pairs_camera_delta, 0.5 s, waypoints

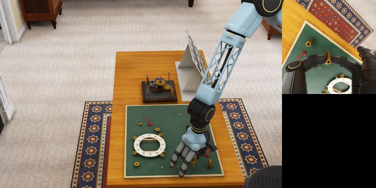R 231 284 1491, -1 80 60, -82 33 -46, 10, tips 0 -20 157, 30 95 176, 0 14 159, -30 97 175. Camera 1205, -1 -79 -61

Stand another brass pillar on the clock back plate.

position x=+1 y=-16 z=-12 rotation rx=+0.0 ry=+0.1 rz=-0.1 grip=-10 thumb thumb_x=+0 thumb_y=+3 thumb_z=-2 index index_x=+0 index_y=+0 index_z=+0 middle middle_x=+0 middle_y=-5 middle_z=-3 ring ring_x=+0 ring_y=-3 ring_z=+1
